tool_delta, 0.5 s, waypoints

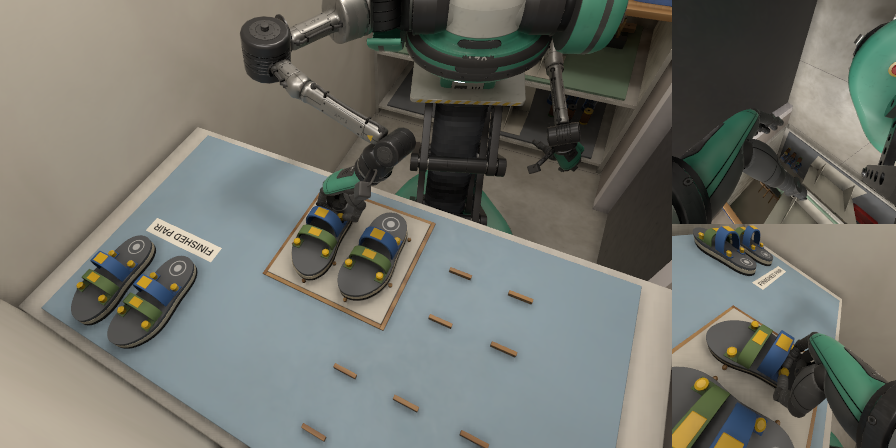R -62 700 507, -5 98 -19, -91 3 41, 3, tips 18 34 106, 18 58 108, 6 44 64, -10 42 57, -22 41 53. L 545 943 871, -5 61 79, -72 -57 39, 96, tips 15 12 123, 21 -106 124, 4 -106 125, -13 -107 122, -28 -104 102. Base. Camera 1596, -8 81 58, 99 10 0

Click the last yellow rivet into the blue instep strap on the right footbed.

R498498501500500500497t500502499i500496498m500500500r500500500l501499500 L500500500 B500500500
